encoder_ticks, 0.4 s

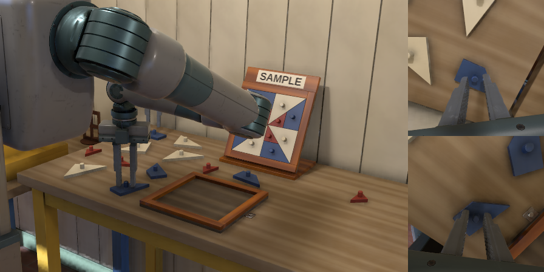R joints 63 7 -93 116 63 -96 73, 380 67 847, 0 0 -100, 58 -82 0, 26. L joints 76 31 -85 55 -99 81 -121, 763 332 871, 0 0 -100, -57 82 0, 26. Torso joints 765. Base. Camera -541 -922 1423, 75 59 -31, 63 -78 3
2769,2131,990,3373,2766,953,2881,26,2910,2406,1086,2676,922,2973,670,26,765,0,0,2048

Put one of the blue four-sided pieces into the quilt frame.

2768,2134,992,3371,2769,957,2876,0,2910,2406,1086,2676,922,2973,670,26,765,0,0,2048
